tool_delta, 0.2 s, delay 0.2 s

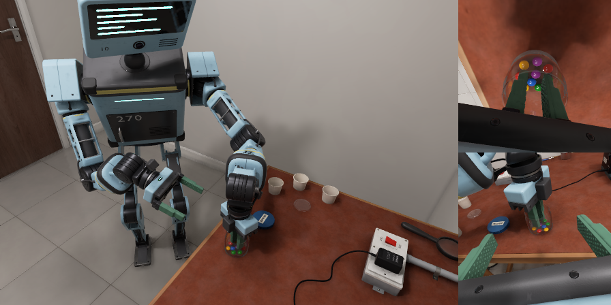R -90 605 637, 89 31 -34, -35 0 -94, 110. L 49 709 585, 0 100 0, 59 0 -81, 19. Camera 740, 2 56 83, 100 -4 0

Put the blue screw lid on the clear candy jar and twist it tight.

R500500500 L500500488500500498500
